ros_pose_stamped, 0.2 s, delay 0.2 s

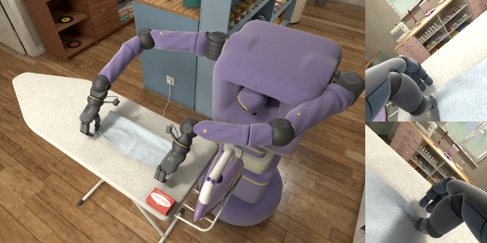R 609 -534 897, 12 0 -99, 99 1 12, 21, tips 16 22 105, 26 58 107, 7 58 107. L 610 -156 897, 14 -5 -99, -99 -1 -14, 20, tips 16 -23 105, 26 -58 106, 7 -58 106. Camera 976 160 1713, -56 -37 -74, -55 83 0
right_pose: {position: {x: 0.6088, y: -0.5335, z: 0.8975}, orientation: {x: 0.702, y: 0.710, z: 0.041, w: 0.042}}
right_gripper: {position: 0.0206}
right_thumb: {thumb_x: 0.0164, thumb_y: 0.0217, thumb_z: 0.1052}
right_index: {index_x: 0.0263, index_y: 0.0580, index_z: 0.1065}
right_middle: {middle_x: 0.0072, middle_y: 0.0580, middle_z: 0.1065}
left_pose: {position: {x: 0.6099, y: -0.1564, z: 0.8974}, orientation: {x: -0.709, y: 0.702, z: -0.065, w: 0.032}}
left_gripper: {position: 0.0198}
left_thumb: {thumb_x: 0.0164, thumb_y: -0.0230, thumb_z: 0.1051}
left_index: {index_x: 0.0263, index_y: -0.0583, index_z: 0.1062}
left_middle: {middle_x: 0.0072, middle_y: -0.0583, middle_z: 0.1062}

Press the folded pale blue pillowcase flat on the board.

right_pose: {position: {x: 0.6091, y: -0.5341, z: 0.8928}, orientation: {x: 0.702, y: 0.710, z: 0.040, w: 0.041}}
right_gripper: {position: 0.0200}
right_thumb: {thumb_x: 0.0174, thumb_y: 0.0226, thumb_z: 0.1062}
left_pose: {position: {x: 0.6085, y: -0.1550, z: 0.9176}, orientation: {x: -0.709, y: 0.701, z: -0.064, w: 0.032}}
left_gripper: {position: 0.0203}
left_thumb: {thumb_x: 0.0173, thumb_y: -0.0219, thumb_z: 0.1061}
left_index: {index_x: 0.0263, index_y: -0.0584, index_z: 0.1062}
left_middle: {middle_x: 0.0072, middle_y: -0.0584, middle_z: 0.1062}
